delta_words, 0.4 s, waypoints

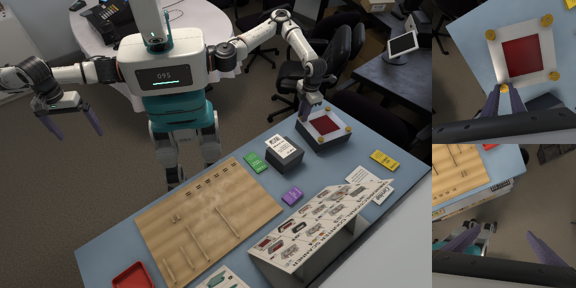R -522 624 574, 0 100 0, -100 0 -8, 128. L 334 839 810, 0 100 0, 28 0 -96, 24. Base. Camera 930, -6 78 62, 100 7 0

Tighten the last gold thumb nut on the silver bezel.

L right 0 cw 1 open 36 B500500500
